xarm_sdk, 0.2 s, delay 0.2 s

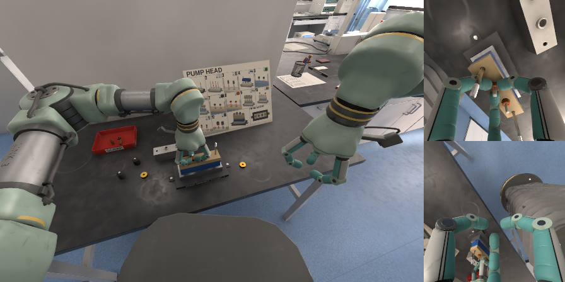R 328 -207 1031, 0 0 -100, -76 65 0, 24, tips 0 -20 132, 18 10 133, -17 10 132. L 435 88 907, 0 1 -100, 94 33 0, 11, tips 0 14 132, 11 -7 132, -12 -7 132. Base. Head 3 45. Camera 107 4 1334, 70 4 -71, 5 -100 0
right.set_servo_cartesian([328.2, -207.5, 1031.1, 180.0, -0.1, -130.4])
right.set_gripper_position(145)
right.move_thumb(0.0, -20.0, 132.2)
right.move_index(17.8, 10.0, 132.9)
right.move_middle(-17.2, 10.0, 132.3)
left.set_servo_cartesian([434.8, 87.8, 907.1, 180.0, -0.3, 109.5])
left.set_gripper_position(67)
left.move_thumb(0.0, 13.7, 132.1)
left.move_index(11.4, -6.5, 132.2)
left.move_middle(-12.3, -6.7, 132.2)
base.move(0.0, 0.0, 0.0)
head.move(3.0, 45.0)

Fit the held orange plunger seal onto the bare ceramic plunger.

right.set_servo_cartesian([328.1, -207.6, 1031.1, 180.0, -0.1, -130.4])
right.set_gripper_position(146)
right.move_thumb(0.0, -20.2, 132.2)
right.move_index(17.8, 9.7, 133.0)
right.move_middle(-16.5, 9.8, 132.3)
left.set_servo_cartesian([434.9, 87.3, 906.4, 179.9, -0.3, 109.5])
left.set_gripper_position(60)
left.move_thumb(0.0, 13.7, 133.0)
left.move_index(11.4, -6.5, 133.1)
left.move_middle(-12.2, -6.7, 133.1)
base.move(0.1, -0.2, 0.0)
